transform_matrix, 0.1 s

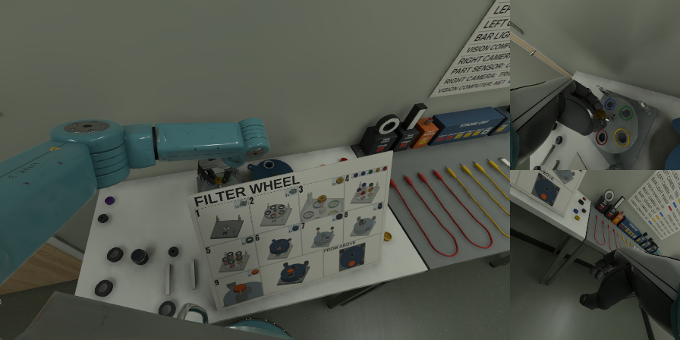R 142 -466 86, 0 0 -100, 100 0 0, 44, tips 15 17 124, 24 76 126, 7 77 125. L 487 188 74, 0 0 -100, -3 -100 0, 17, tips 14 -29 124, 23 -61 125, 7 -62 125. Base. Head 10 52. Camera 123 14 615, 60 11 -79, 18 -98 0
right matrix: -0.001 1.000 0.002 0.142 1.000 0.001 0.000 -0.466 0.000 0.002 -1.000 0.086; gripper: 0.044; thumb: 0.015 0.017 0.124; index: 0.024 0.076 0.126; middle: 0.007 0.077 0.125
left matrix: 1.000 -0.026 0.001 0.487 -0.026 -1.000 0.002 0.188 0.001 -0.002 -1.000 0.074; gripper: 0.017; thumb: 0.014 -0.029 0.124; index: 0.023 -0.061 0.125; middle: 0.007 -0.062 0.125
base: 0.000 0.000 0.000
head: 0.181 0.909

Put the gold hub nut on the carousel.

right thumb: 0.015 0.018 0.124
left matrix: 1.000 -0.030 0.001 0.487 -0.030 -1.000 0.003 0.187 0.001 -0.003 -1.000 0.073; gripper: 0.002; thumb: 0.015 -0.044 0.120; index: 0.023 -0.053 0.123; middle: 0.007 -0.055 0.123
